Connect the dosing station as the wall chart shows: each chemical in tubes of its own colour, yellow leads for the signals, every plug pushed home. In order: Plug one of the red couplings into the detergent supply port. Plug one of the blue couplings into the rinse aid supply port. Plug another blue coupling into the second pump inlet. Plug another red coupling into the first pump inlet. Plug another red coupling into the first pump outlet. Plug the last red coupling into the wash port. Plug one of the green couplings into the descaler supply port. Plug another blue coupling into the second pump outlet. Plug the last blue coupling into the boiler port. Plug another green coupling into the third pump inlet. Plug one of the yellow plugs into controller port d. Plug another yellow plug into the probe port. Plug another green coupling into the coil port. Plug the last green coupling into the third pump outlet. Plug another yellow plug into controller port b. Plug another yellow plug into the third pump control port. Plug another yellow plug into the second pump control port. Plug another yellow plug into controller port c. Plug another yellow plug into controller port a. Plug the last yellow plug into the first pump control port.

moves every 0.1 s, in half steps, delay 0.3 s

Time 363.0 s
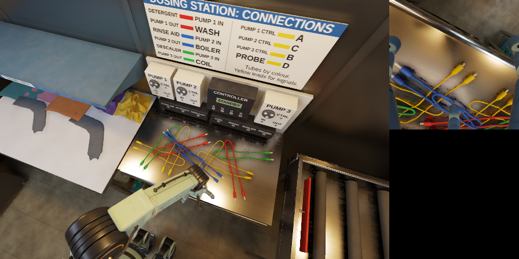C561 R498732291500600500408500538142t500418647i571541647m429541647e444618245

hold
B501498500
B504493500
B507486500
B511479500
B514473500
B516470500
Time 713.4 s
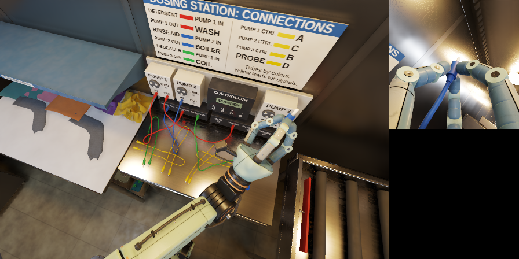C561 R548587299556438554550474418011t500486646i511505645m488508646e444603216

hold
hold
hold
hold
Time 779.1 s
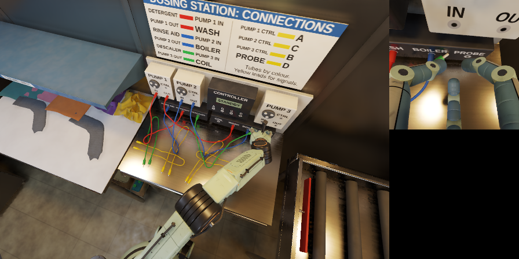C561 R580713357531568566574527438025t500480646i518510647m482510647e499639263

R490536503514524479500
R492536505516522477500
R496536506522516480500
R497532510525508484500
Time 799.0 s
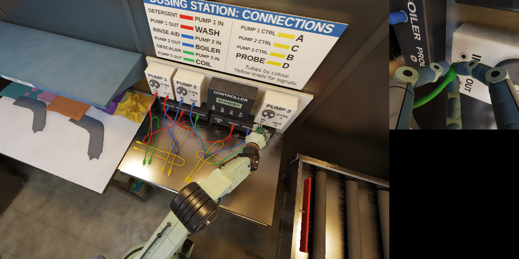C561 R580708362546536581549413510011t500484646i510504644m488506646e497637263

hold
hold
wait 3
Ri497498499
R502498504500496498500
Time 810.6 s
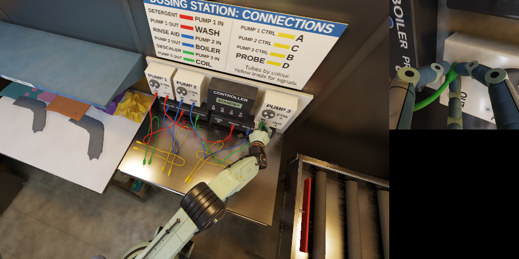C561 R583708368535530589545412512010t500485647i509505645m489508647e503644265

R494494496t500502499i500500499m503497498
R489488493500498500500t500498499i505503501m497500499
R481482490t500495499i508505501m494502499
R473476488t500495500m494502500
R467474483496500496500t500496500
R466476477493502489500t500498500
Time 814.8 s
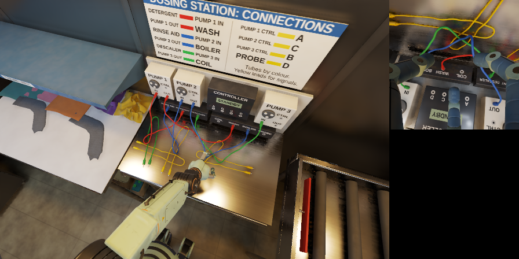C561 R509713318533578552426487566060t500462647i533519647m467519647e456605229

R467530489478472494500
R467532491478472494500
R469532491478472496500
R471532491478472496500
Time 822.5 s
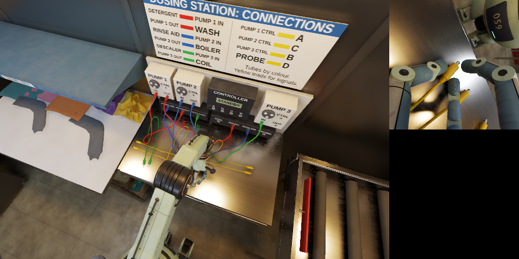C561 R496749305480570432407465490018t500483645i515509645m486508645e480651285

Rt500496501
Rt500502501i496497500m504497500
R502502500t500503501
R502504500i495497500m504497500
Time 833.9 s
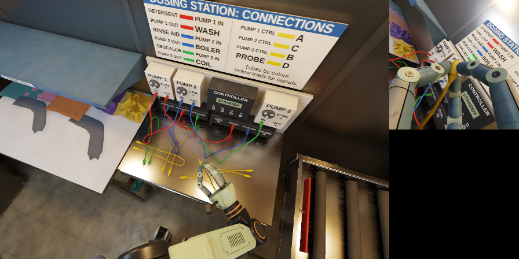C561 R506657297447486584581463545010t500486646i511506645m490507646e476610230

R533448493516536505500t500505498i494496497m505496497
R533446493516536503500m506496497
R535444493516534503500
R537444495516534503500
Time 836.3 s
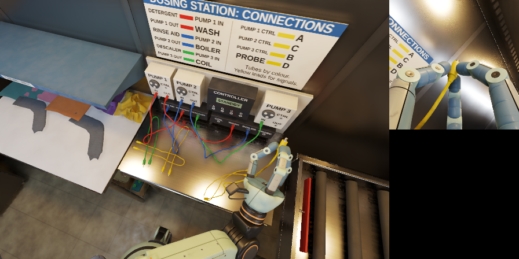C561 R548601290536444575575469441009t500486646i510506645m489507646e448604221

hold
hold
hold
hold
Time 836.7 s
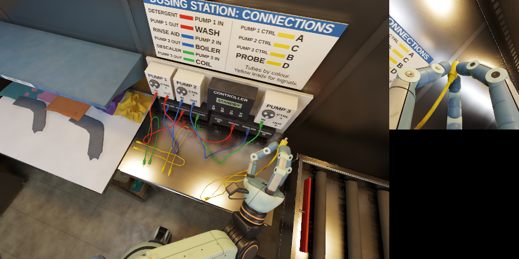C561 R548601290536444575575469441009t500487646i510506645m489507646e448604221

hold
hold
hold
hold
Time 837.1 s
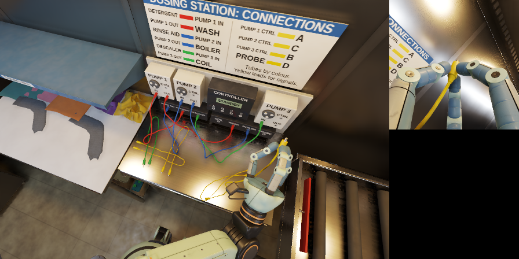C561 R548601290536444575575469441009t500487646i510506645m489507646e448604221

hold
R502494500
R504488498
R508484497
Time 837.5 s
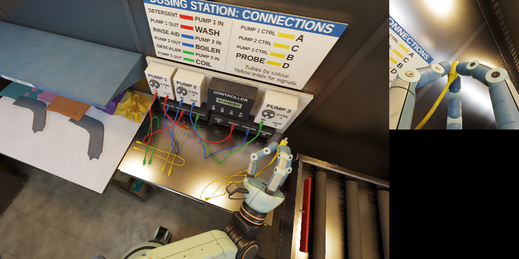C561 R548601290536444575575469441009t500487646i510506645m489507646e448604221

R512484495
R518488496
R520492496
R523494494
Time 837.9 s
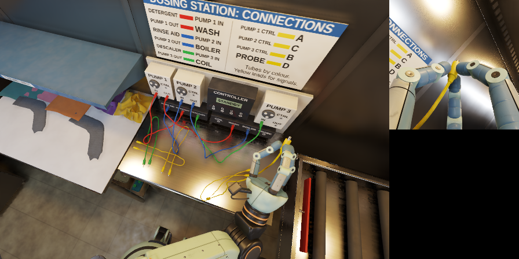C561 R550598289536444575575469441009t500487646i510506645m489507646e448604221

R525494494
R527494494
R527494494
R529496494
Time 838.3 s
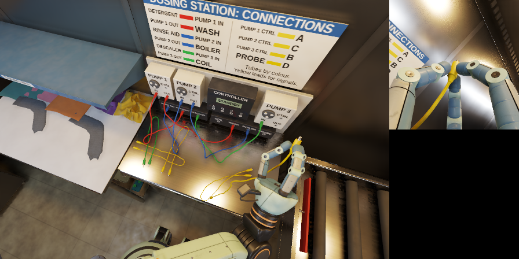C561 R555597288536444575575469441009t500486646i510506645m489507646e451604222

R527496494
R525496492
R525496492
R523496494
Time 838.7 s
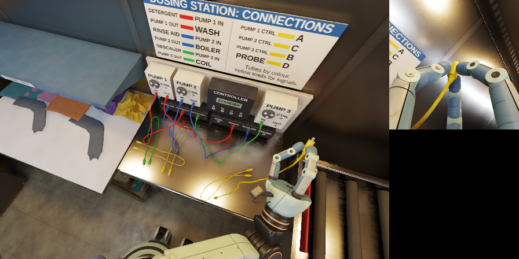C561 R561596287536444575575469441009t500486646i510506645m489507646e456604223

R520500496
R518498496
R514498495
R510498497
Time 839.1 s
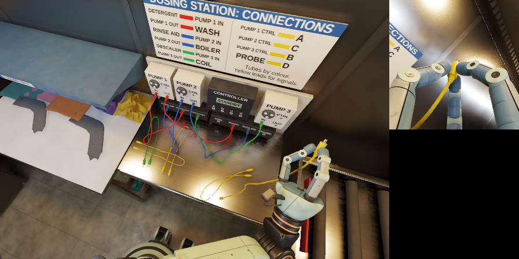C561 R566595285536444575575469441009t500487646i510506645m489507646e461605224

R508500499
hold
hold
hold
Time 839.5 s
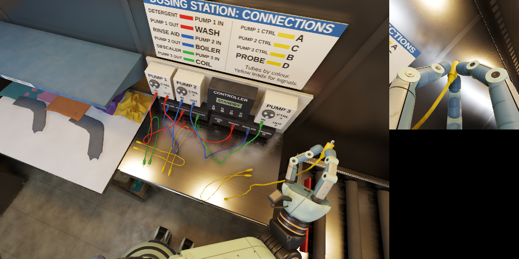C561 R569595285536444575575469441009t500487646i510506645m489507646e464605224

hold
hold
hold
hold
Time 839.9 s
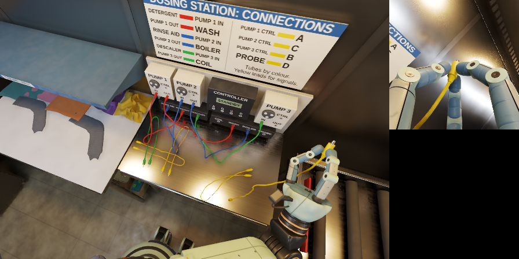C561 R569595285536444575575469441009t500487646i510506645m489507646e464606224

hold
hold
hold
hold
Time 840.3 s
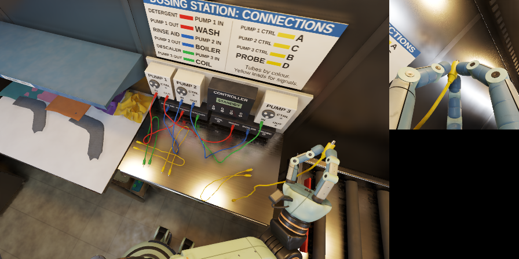C561 R569595285536444575575469441009t500487646i510506645m489507646e464606224

hold
hold
hold
hold
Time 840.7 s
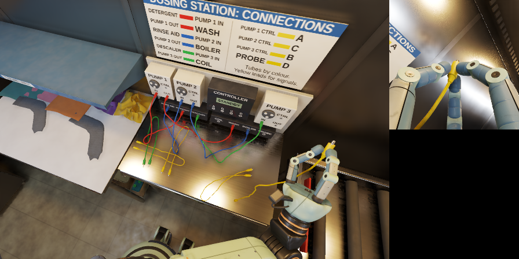C561 R569595285536444575575469441009t500487646i510506645m489507646e464606224

hold
hold
hold
hold
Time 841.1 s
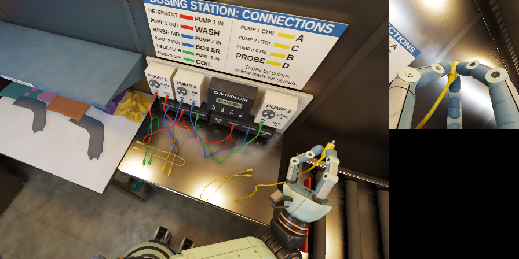C561 R569595285536444575575469441009t500487646i510506645m489507646e464606224

hold
hold
hold
hold
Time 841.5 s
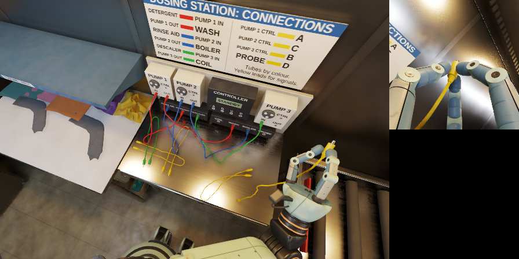C561 R569595285536444575575469441009t500487646i510506645m489507646e464606224

hold
hold
hold
hold
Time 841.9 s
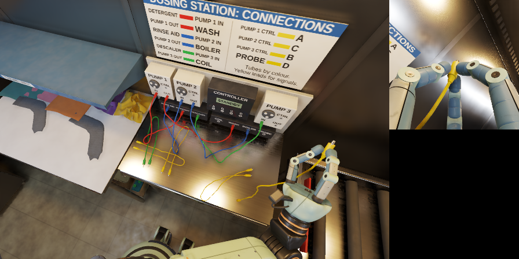C561 R569595285536444575575469441009t500487646i510506645m489507646e464606224

hold
hold
hold
hold
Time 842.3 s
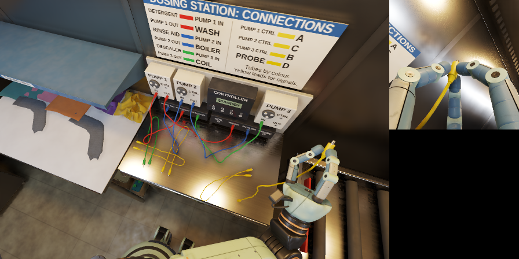C561 R569595285536444575575469441009t500487646i510506645m489507646e464606224

hold
hold
hold
hold
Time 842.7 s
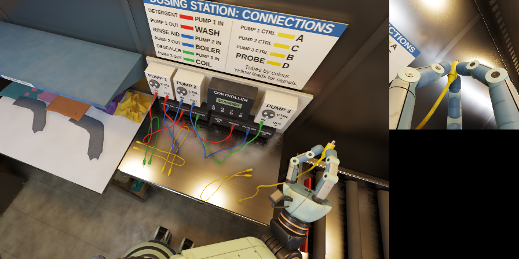C561 R569595285536444575575469441009t500487646i510506645m489507646e464606224

hold
hold
hold
hold
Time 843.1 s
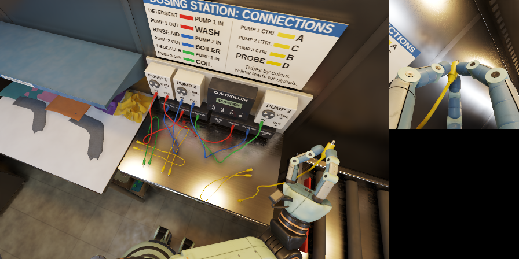C561 R569595285536444575575469441009t500487646i510506645m489508646e464606224

hold
hold
hold
R490498505498498500500
R479498510498494502500
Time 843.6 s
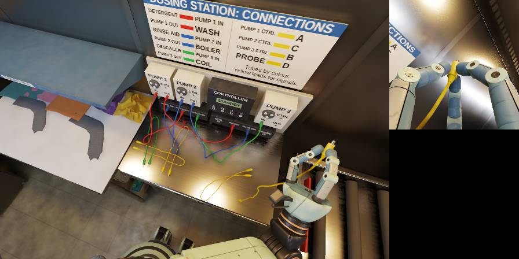C561 R569595285536444575575469441009t500487646i510506645m489508646e464606224

R468498517498492502500
R458500522498490500500
R445502531498486500500
R432502540498482502500
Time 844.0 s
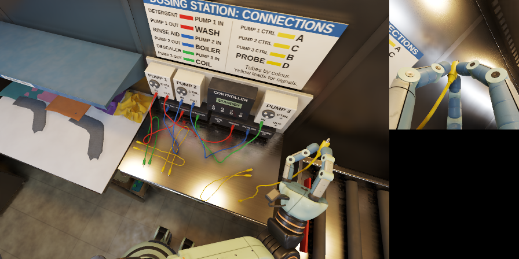C561 R566594286534445576577469444009t500487646i510506645m489508646e463605224

R428506544496478502500t500504498i497498498m504496498
R428514544496476500500
R434522545498476500500t500505498i496498498
R440532547498480500500i495498498m506495497
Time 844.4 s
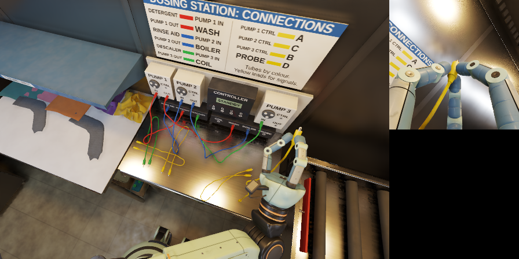C561 R553595294526446580583469453009t500487646i510506645m489508646e456604223

R448542546496488500500t500506497i495497497
R454552544492494499500
R462562543488496501500
R474568544488496501500
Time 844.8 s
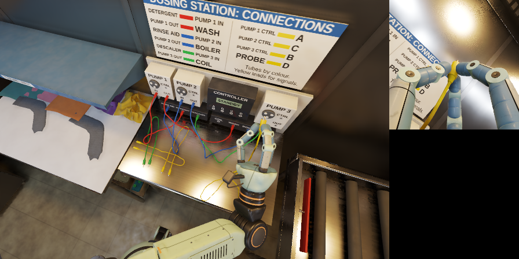C561 R538601304513448584589469467009t500487646i510506645m489507646e453604223

R484574545486498501500
R492578543486500501500
R496576544486500503500t500505498i496498498
R500576544484502503500t500503499i498499499m504496498
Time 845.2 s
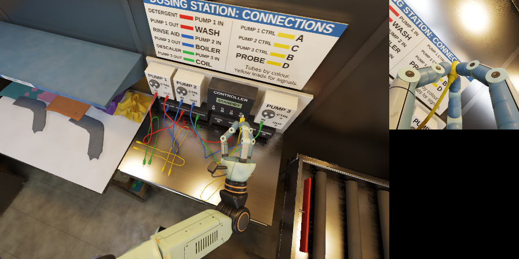C561 R531615314511454588590467471009t500487646i510506645m489507646e454604223

R504574543484506501500t500504498i497498499m504496497
R508572543484508503500i496498498m505495497
R514572543482508502500i497498499m505496498
R517572542482510504500i497499499m504497498
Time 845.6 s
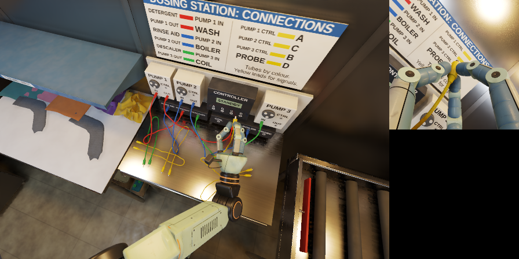C561 R530632324514464592590465473009t500487646i510506645m489507646e460605228

R519572542482508504500i496498498m505496497
R519572540481506506500t500505497m506495496
R521574540479504510500i495497497
R521574540479504512500
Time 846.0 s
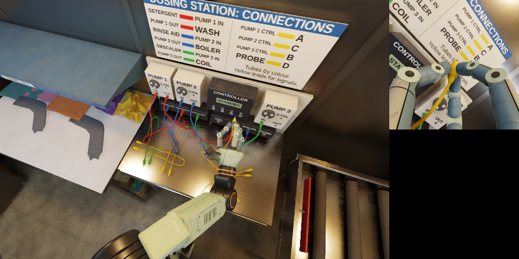C561 R534649333521477595589464472009t500487646i510506645m489507646e466608233

R521574538479504514500
R521572536479502516500
R521572534480500518500
R523572534480500518500
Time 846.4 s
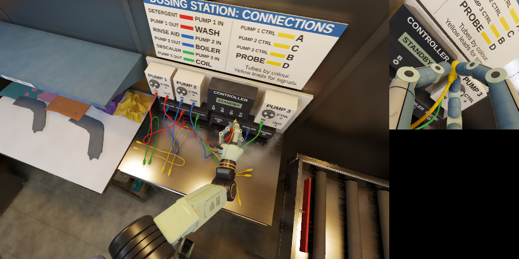C561 R538665342525493597591467474009t500487645i510505645m489507646e472611240

R523572536478500520500
R525570540478500524500
R524566544478500524500
R522564548480500524500
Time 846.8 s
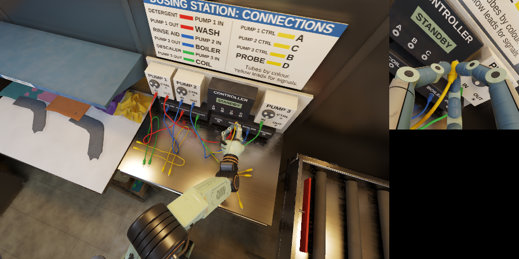C561 R543682350525511596595476479009t500487645i510505645m489507646e478616247

R524560548484500523500
R524554548486500519500
R520544544489500513500
R517534542491500509500
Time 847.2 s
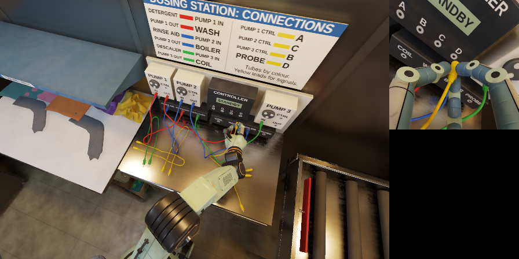C561 R548697360520529593598491482009t500487645i510505645m489507646e485623254

R511524533496500506500
R508516523498500504500
R505508510t500504498i497499498m505496497
Rt500503499i498499499m504497498
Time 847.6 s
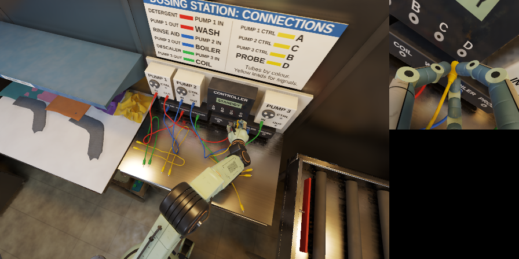C561 R553706370517538591598499482009t500487645i510505645m489507646e491632262

hold
hold
R502500504506504497500
R503502508514508495500
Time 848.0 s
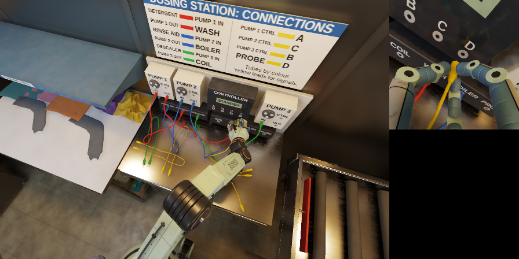C561 R554708372516539591598500482009t500486646i510506645m489507646e493635264

R503502510516510495500
R505500512514510495500
R503500506508506497500
R502502500504502498500
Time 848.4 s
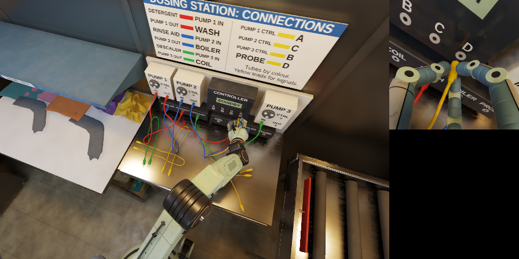C561 R554708373521533592598499478009t500486646i510506645m489507646e493635265

R500500500
hold
hold
hold
